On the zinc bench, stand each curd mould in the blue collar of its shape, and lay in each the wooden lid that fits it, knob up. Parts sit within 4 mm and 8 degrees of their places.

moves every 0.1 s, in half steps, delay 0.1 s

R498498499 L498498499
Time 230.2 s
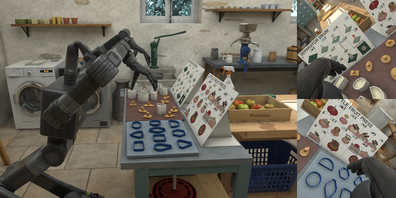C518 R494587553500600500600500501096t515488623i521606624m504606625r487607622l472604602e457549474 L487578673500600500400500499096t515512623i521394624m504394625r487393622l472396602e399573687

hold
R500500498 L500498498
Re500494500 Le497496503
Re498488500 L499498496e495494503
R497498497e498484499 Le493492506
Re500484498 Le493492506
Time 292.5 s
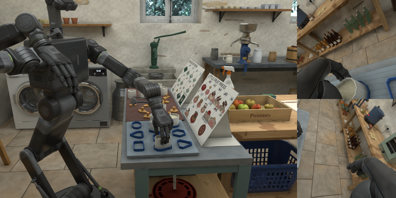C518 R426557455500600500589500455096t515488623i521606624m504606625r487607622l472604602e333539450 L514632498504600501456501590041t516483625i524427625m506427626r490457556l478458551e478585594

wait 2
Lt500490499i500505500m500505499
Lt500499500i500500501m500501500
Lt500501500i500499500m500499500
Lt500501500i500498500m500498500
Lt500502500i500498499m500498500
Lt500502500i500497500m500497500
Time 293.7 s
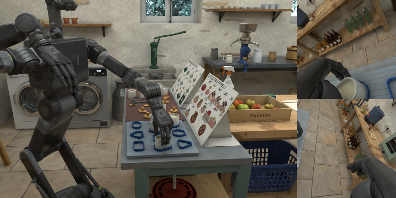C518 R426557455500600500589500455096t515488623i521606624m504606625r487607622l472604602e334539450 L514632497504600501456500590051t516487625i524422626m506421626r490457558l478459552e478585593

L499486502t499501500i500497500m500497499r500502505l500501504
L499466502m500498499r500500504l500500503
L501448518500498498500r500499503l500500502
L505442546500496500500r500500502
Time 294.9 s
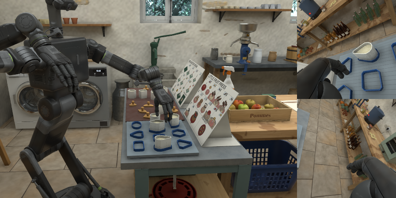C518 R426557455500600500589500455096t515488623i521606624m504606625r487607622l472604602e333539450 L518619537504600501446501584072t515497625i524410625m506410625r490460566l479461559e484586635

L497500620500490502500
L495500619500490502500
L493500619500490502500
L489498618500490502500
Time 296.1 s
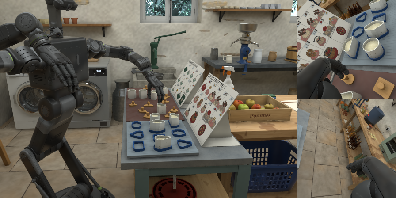C518 R426557455500600500589500455096t515488623i521606624m504606625r487607622l472604602e333539450 L509619609502600501428501570072t515497625i524410625m506410625r490460566l479461559e455553696

L466500610500490502500e435366529
L464498610500490502500e434376515
L461498609498488500500e433392505
L459500607498488500500e437402497
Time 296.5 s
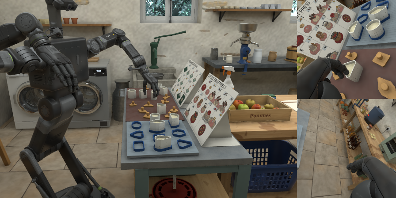C518 R426557455500600500589500455096t515488623i521606624m504606625r487607622l472604602e333539450 L501619631501600501424500565072t515497625i524410625m506410625r490460566l479461559e441527700

L456500604499490502500e444414489
L452500605500490502500e452420481
L452500603500490502500
L448500604500490502500
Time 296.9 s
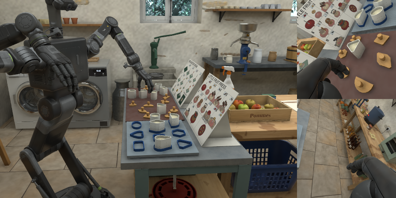C518 R426557455500600500589500455096t515488623i521606624m504606625r487607622l472604602e333539450 L492619653501600500419501558072t515497625i524410625m506410625r490460566l479461559e430510697

L449500602500490502500e483446473
L445502601500490502500e488456476
L446502596500490502500e491470482
L446504590500492502500e491482490
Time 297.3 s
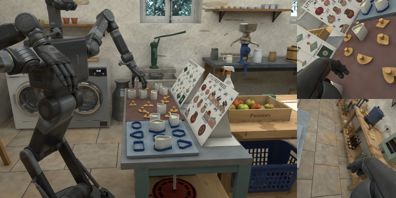C518 R426557455500600500589500455096t515488623i521606624m504606625r487607622l472604602e333539450 L481619674500600500415500552072t515497625i524410625m506410625r490460566l479461559e427502692

L450506579500492502500e493492496
L456510565500492500500e495502503
L470518545e496512509
L487526522
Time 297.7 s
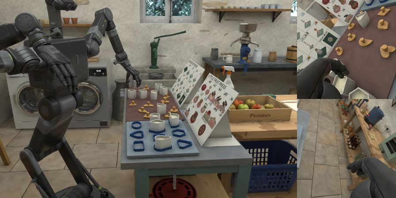C518 R426557455500600500589500455096t515488623i521606624m504606625r487607622l472604602e333539450 L471620690501600499412501547072t515497625i524410625m506410625r490460566l479461559e425502693

L499524504
L501512498
hold
hold
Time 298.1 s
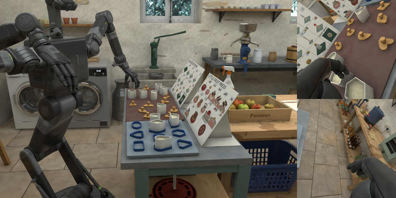C518 R426557455500600500589500455096t515488623i521606624m504606625r487607622l472604602e333539450 L470624691500600500412501547072t515497625i524410625m506410625r490460566l479461559e426504694

hold
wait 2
L503500497
L503500495
hold
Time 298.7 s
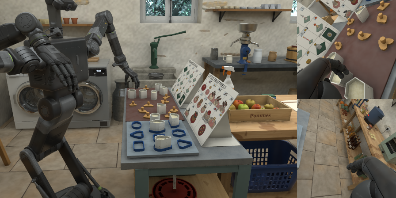C518 R426557455500600500589500455096t515488623i521606624m504606625r487607622l472604602e333539450 L470624691500600500412500547072t515497625i524410625m506410625r490460566l479461559e426505694

hold
hold
L503506497
L503514497
L503526495
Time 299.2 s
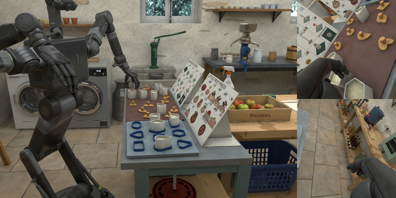C518 R426557455500600500589500455096t515488623i521606624m504606625r487607622l472604602e333539450 L470626690500600500412500547072t515497625i524410625m506410625r490460566l479461559e426506695

L503530497t500499500i500502500m500503500
L503532497t500493500i500508500m500508500
L502528500t500489500i500512500m500512500
L500522498t500490500i500512500m500512500
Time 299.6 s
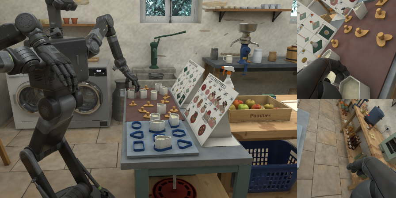C518 R426557455500600500589500455096t515488623i521606624m504606625r487607622l472604602e333539450 L470632690500600499412500547058t515491625i524417626m506417625r490460566l479461559e426512698

L502514500t500491500i500512500m500512500
Lt500499500i500501500m500501500
Lt500491499i499502499m500502499r500499499l500500499
L500502500t501482498i499505499m500505498r500500497l500500497
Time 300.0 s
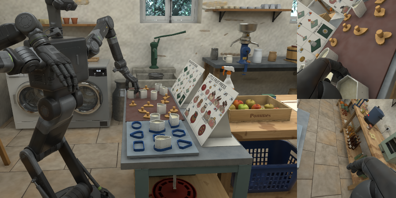C518 R426557455500600500589500455096t515488623i521606624m504606625r487607622l472604602e333539450 L470634690500600500412500547052t515488625i524421625m507421625r490460565l479460558e426513699

Lt501481497i499508499m500508498
Lt501480497i499511499m499511498r500500497
Lr500500497l501499498
Ll501499498
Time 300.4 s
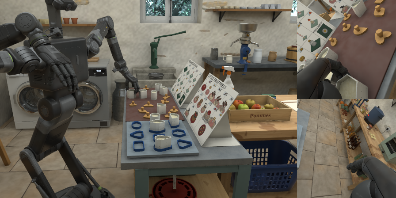C518 R426557455500600500589500455096t515488623i521606624m504606625r487607622l472604602e333539450 L470634690500600500412500547050t515487624i524422625m506422625r490460562l479460556e426513699

L501498498r500500497l500499498
L501486498
L502470500r500499497l500500498
L502446500
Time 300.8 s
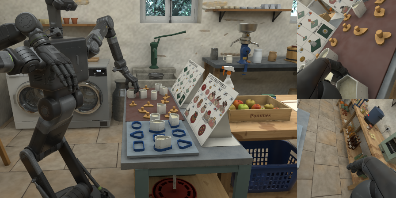C518 R426557456500600500589500455096t515488623i521606624m504606625r487607622l472604602e333539450 L470632690500600500412500548050t515487624i524422626m506422625r490460559l479459553e426511698

L501430498l500499498
L501430496r499499499
L501442496
L501466498
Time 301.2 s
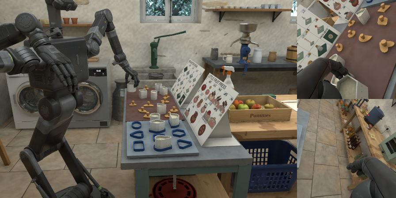C518 R426557455500600500589500455096t515488623i521606624m504606625r487607622l472604602e333539450 L470619690500600500412500547050t515487624i524422626m506422625r490459557l478458551e425500691

Lr500499499
hold
hold
hold
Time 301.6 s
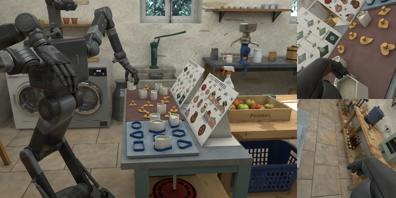C518 R426557455500600500589500455096t515488623i521606624m504606625r487607622l472604602e333539450 L470617690500600500412500547050t515487624i524422626m506422625r490458556l478458551e425498690

L517492485500498502500
L533486469500496502500
L555482449500494500500
L568482435500492498500
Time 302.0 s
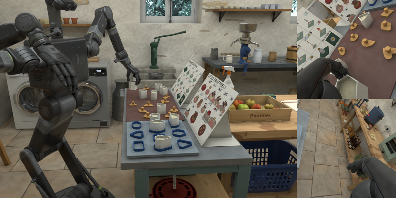C518 R426557455500600500589500455096t515488623i521606624m504606625r487607622l472604602e333539450 L476616685500600500411500545050t515487624i524422626m506422625r490458556l478458551e426497689

L579484422500490500500
L582488415500490500500
L579494412500490500500
L578496408500488498500
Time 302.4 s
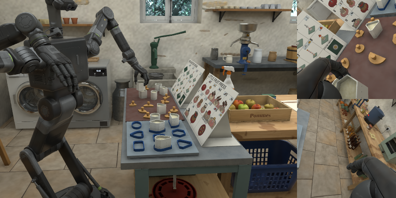C518 R426557455500600500589500455096t515488623i521606624m504606625r487607622l472604602e333539450 L492614668499600500408499539050t515487624i524422626m506422625r490458556l478458551e426504694

L575496407500488498500
L575494407500490498500
L573496405502490500500
L570498400502488500500
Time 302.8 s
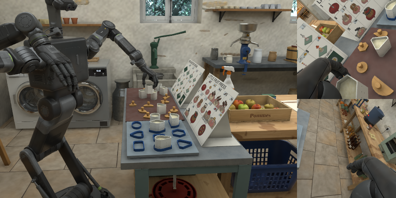C518 R426557456500600500589500455096t515488623i521606624m504606625r487607622l472604602e333539450 L507613649500600499405500532050t515487624i524422626m506422625r490458556l478458551e433527703

L565498397502488500500
L560498396500488498500
L556498395500488498500
L552498394500488498500
